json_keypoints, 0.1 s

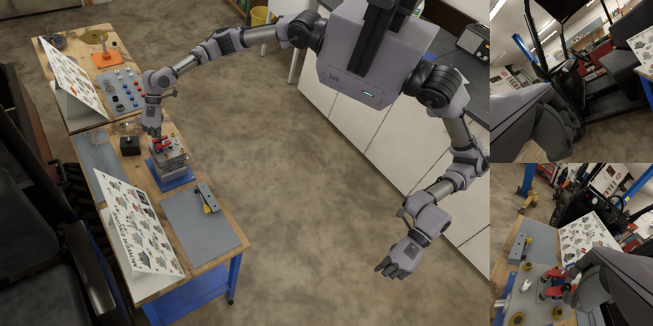R 419 -583 220, -1 0 -100, 83 56 -1, 2, tips 15 34 123, 21 59 125, 5 44 71, -11 40 63, -27 38 56. L 436 359 280, 32 -14 -94, -94 9 -34, 0, tips 21 -44 80, 20 -47 125, 5 -44 74, -11 -40 66, -27 -37 60. Base. Camera 1036 167 1256, -55 -30 -78, -57 82 9
{"right": {"points": [420.4, -583.0, 339.6, 410.4, -589.0, 219.6, 428.5, -576.7, 219.5], "thumb": [14.8, 34.3, 123.2], "index": [21.5, 58.7, 125.3], "middle": [5.0, 43.6, 70.9], "ring": [-11.4, 40.2, 63.0], "little": [-27.2, 37.9, 56.3]}, "left": {"points": [396.9, 376.3, 392.3, 426.4, 360.1, 276.6, 445.1, 358.2, 283.4], "thumb": [21.1, -44.3, 80.3], "index": [20.4, -47.4, 124.6], "middle": [5.0, -43.5, 74.1], "ring": [-11.3, -40.2, 66.1], "little": [-26.9, -37.2, 59.9]}, "base": [0.0, 0.0, 0.000]}

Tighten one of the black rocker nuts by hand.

{"right": {"points": [419.6, -583.6, 339.6, 409.6, -587.9, 219.6, 428.3, -580.6, 219.5], "thumb": [15.8, 40.3, 121.2], "index": [20.5, 48.7, 121.3], "middle": [5.0, 43.6, 68.6], "ring": [-11.4, 40.3, 60.7], "little": [-27.2, 37.9, 54.9]}, "left": {"points": [396.7, 375.9, 392.1, 426.2, 359.7, 276.4, 444.9, 357.9, 283.2], "thumb": [21.1, -44.8, 80.7], "index": [20.5, -47.3, 125.0], "middle": [5.0, -43.5, 74.0], "ring": [-11.3, -40.2, 66.0], "little": [-27.0, -37.2, 59.8]}, "base": [0.1, -0.1, 0.000]}
